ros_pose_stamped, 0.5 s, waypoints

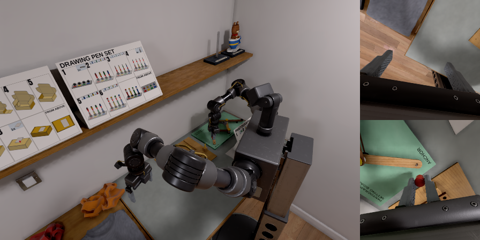R 423 -362 104, 0 0 -100, -73 69 0, 20. L 447 448 430, 0 0 -100, 0 -100 0, 110. Base. Camera 7 826 1201, 42 -69 -59, -87 -49 -4
right_pose: {position: {x: 0.4228, y: -0.3618, z: 0.1043}, orientation: {x: 0.395, y: -0.919, z: -0.001, w: 0.000}}
right_gripper: {position: 0.0203}
left_pose: {position: {x: 0.4468, y: 0.4482, z: 0.4302}, orientation: {x: 1.000, y: 0.000, z: 0.000, w: 0.000}}
left_gripper: {position: 0.1100}
base: {forward: 0.0000, left: 0.0000, turn_left: 0.000}

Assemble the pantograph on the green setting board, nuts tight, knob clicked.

right_pose: {position: {x: 0.4143, y: -0.3773, z: 0.0919}, orientation: {x: 0.395, y: -0.919, z: -0.001, w: 0.001}}
right_gripper: {position: 0.0000}
left_pose: {position: {x: 0.4469, y: 0.4484, z: 0.4301}, orientation: {x: 1.000, y: 0.000, z: 0.000, w: 0.000}}
base: {forward: -0.0001, left: 0.0000, turn_left: 0.000}
